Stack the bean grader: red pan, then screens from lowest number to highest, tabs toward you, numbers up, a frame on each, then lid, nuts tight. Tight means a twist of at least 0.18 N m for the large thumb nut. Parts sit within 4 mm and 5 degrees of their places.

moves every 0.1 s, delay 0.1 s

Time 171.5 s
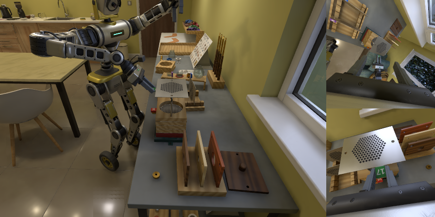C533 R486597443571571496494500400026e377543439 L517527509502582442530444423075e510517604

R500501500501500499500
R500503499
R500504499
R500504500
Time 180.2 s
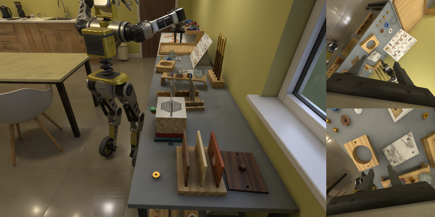C533 R532592657500600500592500461038e526533585 L440527687557581512571444543075e349518663

B500500520
B500500514
R501500499 L501499500 B500500509
hold
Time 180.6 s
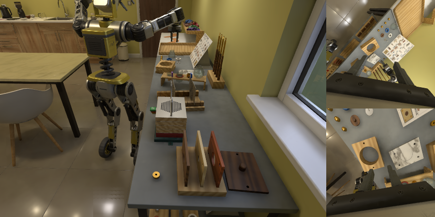C533 R526592665500600500595500467038e525533593 L433527689556581516568444548075e343518659

hold
R501515499
R501531499
R501542499
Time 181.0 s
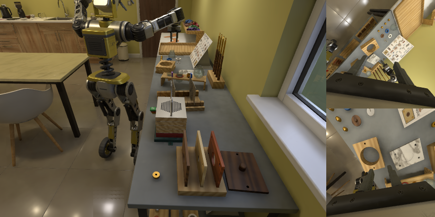C533 R526594666500600500595500468038e525534594 L432527689556582516568444548075e342518659

R501544500
R501546500
R501546500
R501546500e498517509
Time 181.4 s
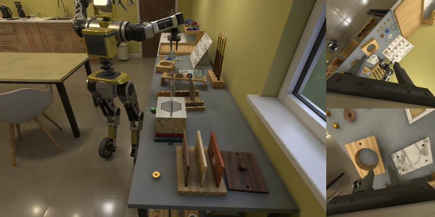C533 R526613666500600500595500468038e526542595 L432527689556582516568444548075e342518659

R500543500
R499537500
R500529500
R501516500
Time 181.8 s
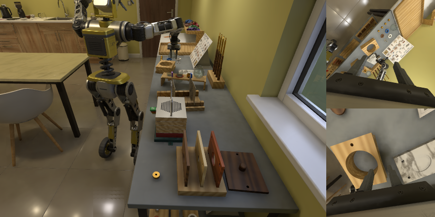C533 R526632665500600500595500468038e525549599 L432527689556582516568444548075e342518659

hold
hold
hold
hold
R497512503500497500500
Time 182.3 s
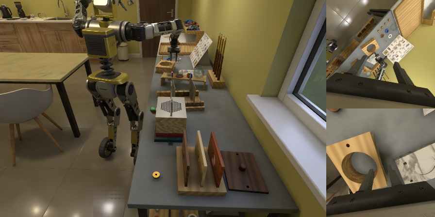C533 R526636666500600500595500468038e525551600 L432527689556582516568444548075e342518659

R495524505500494500500
R496526504
R499521502e496515506
R499515501e498513502
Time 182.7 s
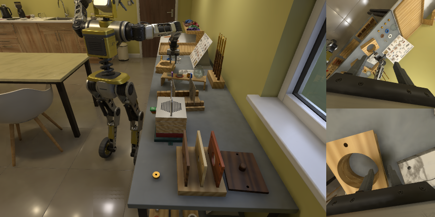C533 R525644667500600500596500473038e523556603 L432527689556582516568444548075e342518659

R499510500
R500505500
hold
hold
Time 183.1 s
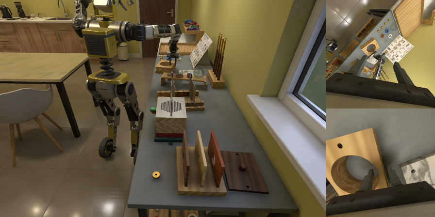C533 R525649667500600500596500473038e522560603 L432527689556582516568444548075e342518659

R500500500500500500462
hold
hold
hold
hold
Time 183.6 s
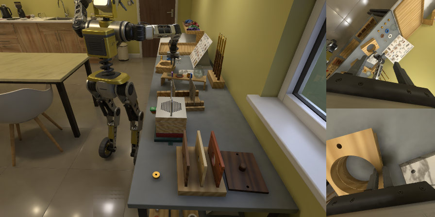C533 R525649667500600500596500473013e522560603 L432527689556582516568444548075e342518659

hold
hold
hold
R499500500
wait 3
R500491500
R500482500
R500475501500500500500
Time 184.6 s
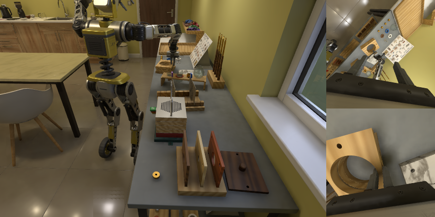C533 R525646667500600500596500473013e522559603 L432527689556582516568444548075e342518659

R500475501
R500484501
R500494500
hold
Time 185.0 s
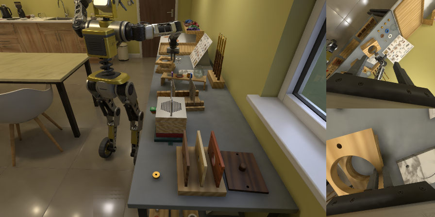C533 R525639667501600500596499473013e524554601 L432527689556582516568444548075e342518659

hold
R497486501500507501500
R492473503500514501500
R488466504500517501500
R484467504500518500500
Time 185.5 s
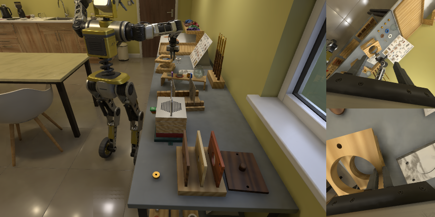C533 R523633668500600500593500463013e524552601 L432527689555582516568444548075e342518659

R483468506500518500500
R483469506500518501500
R483469506500518501500
R482469506501518501500e494482505
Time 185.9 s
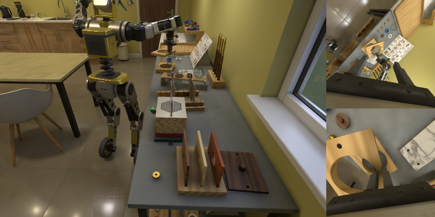C533 R516619670500600500580499439013e523545601 L432527689556582516568444548075e342518659

R481469507501518500500
R481470507500518500500
R481470507500518501500
R482470507501518501500
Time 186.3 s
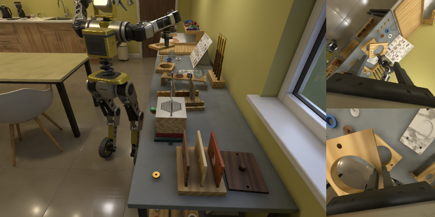C533 R509606673501600500560499420013e520537603 L432527689556582516568444548075e342518659

R481470507501518500500
R480471507500518500500
R480474508500518501500
R481479507501516501500
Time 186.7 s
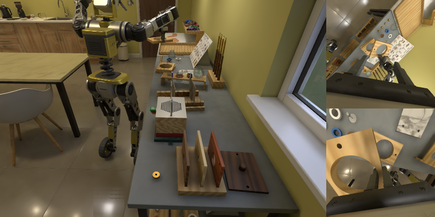C533 R500593676501600500536500407013e516531606 L432527689556582516568444548075e342518659

R488487504501510500500
hold
hold
hold
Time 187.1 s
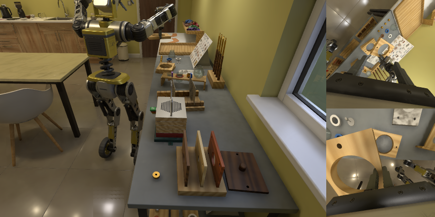C533 R495588678500600500520500402013e513529608 L432527689556582516568444548075e342518659

hold
hold
B500500498
B500500492
B500500485
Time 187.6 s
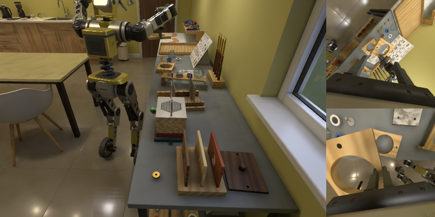C533 R495588678500600500520500402013e513529608 L432527689556582516568444548075e343518659

B500500479
B500500474
R501499500 B500500468
L501500499 B500500462
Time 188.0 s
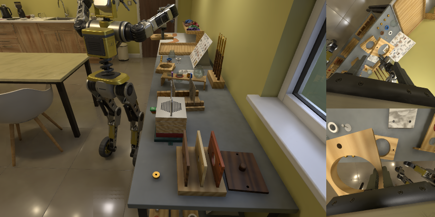C533 R502588672500600500514500401013e515529602 L439527687556582513570444544075e348518663

B500500457
B500500452
R500499499 B500500447
B500500442
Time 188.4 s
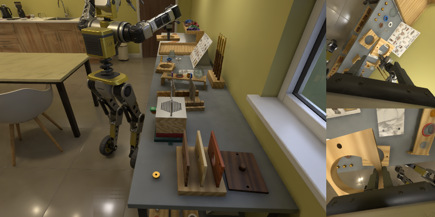C533 R515588659500600500502500400013e519529587 L455527682558582506576444535075e361518669

B500500438
B500500434
B500500431
B500500427
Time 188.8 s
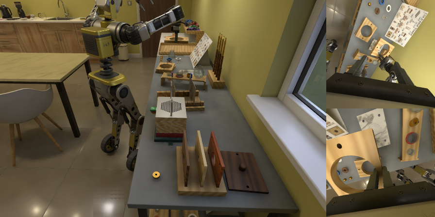C533 R530588637500600500483500401013e521529565 L475527670558582495581444520075e381518675

B500500424
L501500499 B500500421
B500500419
B500500417
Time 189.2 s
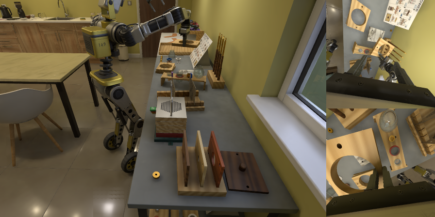C533 R543588606500600500461500408013e518529539 L497527651555582482583444501075e406518678

B500500416
R500499499 B500500415
B500500415
R500499500 B500500415
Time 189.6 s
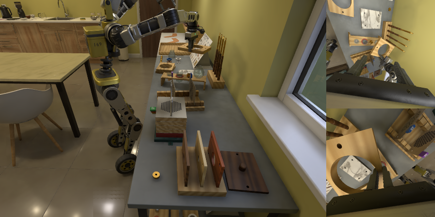C533 R549588570500600500439500421013e507529511 L516527625548582469581444480075e435518673

B500500415
B500500415
B500500417
B500500419
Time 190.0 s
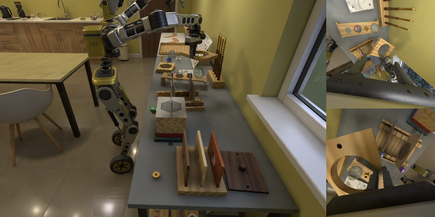C533 R545588533500600500421500439013e490529487 L528527595539582457573444460075e461518662

B500500420
B500500422
B500500426
B500500429
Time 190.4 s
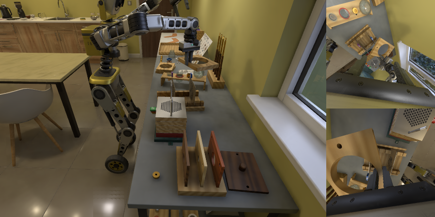C533 R533588500500600500408500460013e468529468 L531527564527582449561444444075e483518646

R500499501 L500499501 B500500432
B500500436
B500500441
B500500445
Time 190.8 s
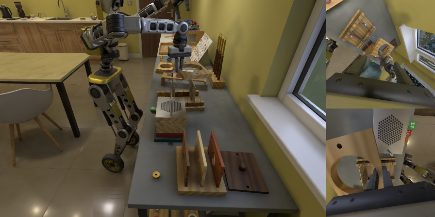C533 R516588475500600500402500480013e446529458 L528527538516582445548444432075e497517628

L500500501 B500500450
B500500455
R501499501 L500500501 B500500460
B500500466
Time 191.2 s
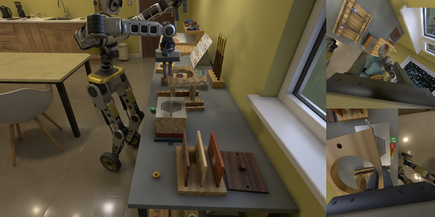C533 R501588459500600500400500495013e429529452 L522527519508582443537444426075e506518613

L500500501 B500500472
B500500477
L500500501 B500500483
R501499501 L500500501 B500500489
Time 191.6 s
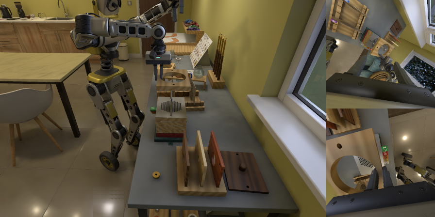C533 R491588451500600500400500504013e419529451 L517527509502582442530444423075e510518604

hold
hold
hold
hold
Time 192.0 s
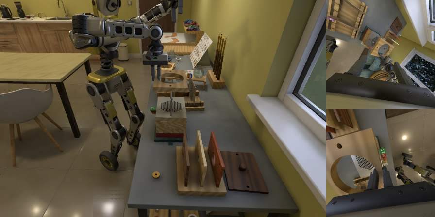C533 R489588449500600500400500506013e417529451 L516527507501582442529444422075e510518602

hold
R503508499
R506516498
R505518499500499500500
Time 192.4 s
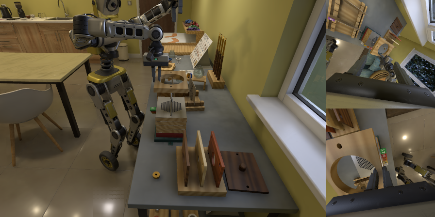C533 R490590449500600500400500506013e418529451 L516527507501582442529444422075e510518602

R502513499
R500507500
hold
hold
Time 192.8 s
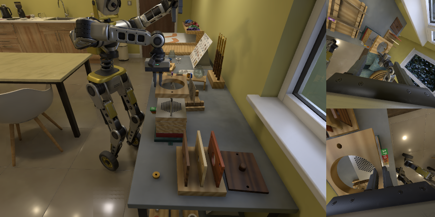C533 R491595449499600500400499505013e419532451 L516527507501582442529444422075e510518602

hold
hold
hold
R500498499
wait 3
R500501501
R500503502499500499500
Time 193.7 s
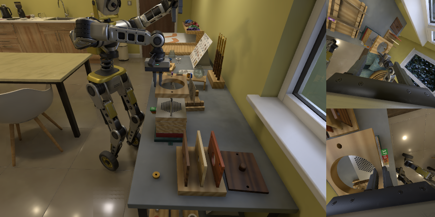C533 R491595449500600500400500505013e419532450 L516527507501582442529444422075e510518602

R500504501
R500503500500500499500
R500504500
R500504501
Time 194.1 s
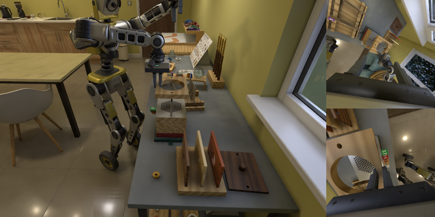C533 R491597449500600499400500505013e419533450 L516527507501582442529444422075e510518602

R500505501
R500505500
hold
hold
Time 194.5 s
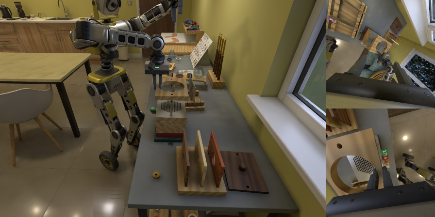C533 R491599449500600499400500505013e419534450 L516527507501582442529444422075e510518602

hold
R500514500
R500530500
R499539499
